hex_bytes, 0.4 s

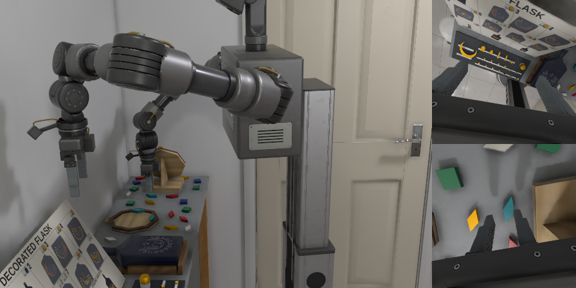R -296 769 1905, 0 100 0, 5 0 100, 32. L -337 419 1087, 0 100 0, -10 0 99, 110. Base. Camera 814, -1 29 96, 100 3 0

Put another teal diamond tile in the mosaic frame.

7F8865903800800800B65800800800800800800000800800800
